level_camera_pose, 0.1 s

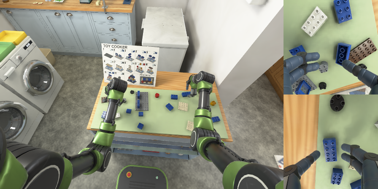R 346 771 548, 0 100 0, 14 0 -99, 46, tips 0 -32 145, 12 31 147, -12 30 146. L -179 754 455, 0 100 0, -82 0 57, 44, tips 0 31 129, 12 -30 130, -12 -30 131. Base. Camera 829, 0 83 56, 100 0 0
R586693387500600500514500401046t500500500i500500500m500500500 L455688364500600500418500557044t500500500i500500500m500500500 B500500500

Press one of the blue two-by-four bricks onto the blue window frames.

R587695388500600500515500401046i500499499
